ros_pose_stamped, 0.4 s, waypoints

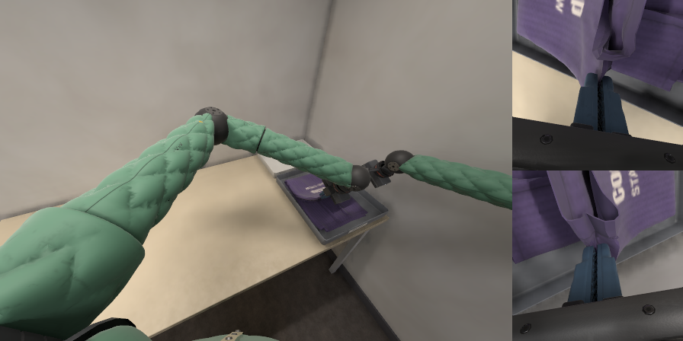R 797 -412 160, 39 22 -89, 77 46 45, 3. L 682 -223 161, 38 22 -90, -78 -45 -44, 3. Base. Camera 149 3 744, 75 10 -66, 13 -99 -1
right_pose: {position: {x: 0.7965, y: -0.4116, z: 0.1601}, orientation: {x: 0.482, y: 0.846, z: 0.198, w: 0.116}}
right_gripper: {position: 0.0026}
left_pose: {position: {x: 0.6825, y: -0.2226, z: 0.1607}, orientation: {x: -0.844, y: 0.487, z: -0.115, w: 0.195}}
left_gripper: {position: 0.0031}
base: {forward: 0.0000, left: 0.0000, turn_left: 0.000}

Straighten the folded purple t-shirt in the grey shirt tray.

right_pose: {position: {x: 0.7417, y: -0.4441, z: 0.0903}, orientation: {x: 0.481, y: 0.844, z: 0.206, w: 0.121}}
right_gripper: {position: 0.0052}
left_pose: {position: {x: 0.6278, y: -0.2539, z: 0.0904}, orientation: {x: -0.841, y: 0.486, z: -0.120, w: 0.205}}
left_gripper: {position: 0.0009}
base: {forward: -0.0001, left: 0.0001, turn_left: 0.000}
